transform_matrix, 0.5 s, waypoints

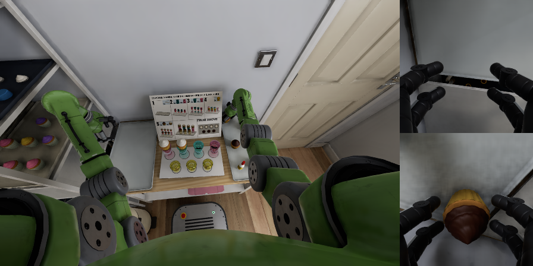R 699 -253 34, 21 15 -97, -50 87 3, 61, tips 19 -39 146, 18 39 146, -18 39 147, -18 -39 147. L 510 406 229, 21 0 -98, -98 0 -21, 57, tips 18 36 147, 18 -36 147, -18 -36 147, -18 36 147. Base. Camera 104 -6 781, 54 -5 -84, -9 -100 0
right matrix: -0.840 -0.501 0.209 0.699 -0.478 0.865 0.151 -0.253 -0.256 0.026 -0.966 0.034; gripper: 0.061; thumb: 0.019 -0.039 0.146; index: 0.018 0.039 0.146; middle: -0.018 0.039 0.147; ring: -0.018 -0.039 0.147
left matrix: -0.005 -0.978 0.207 0.510 -1.000 0.004 -0.003 0.406 0.002 -0.207 -0.978 0.229; gripper: 0.057; thumb: 0.018 0.036 0.147; index: 0.018 -0.036 0.147; middle: -0.018 -0.036 0.147; ring: -0.018 0.036 0.147
base: 0.000 0.000 0.000

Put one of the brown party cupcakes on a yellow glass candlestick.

right matrix: -0.839 -0.501 0.211 0.699 -0.479 0.865 0.149 -0.253 -0.257 0.025 -0.966 0.027; gripper: 0.062
left matrix: -0.005 -0.978 0.206 0.510 -1.000 0.004 -0.003 0.406 0.002 -0.206 -0.978 0.229; index: 0.018 -0.037 0.146; ring: -0.018 0.037 0.147
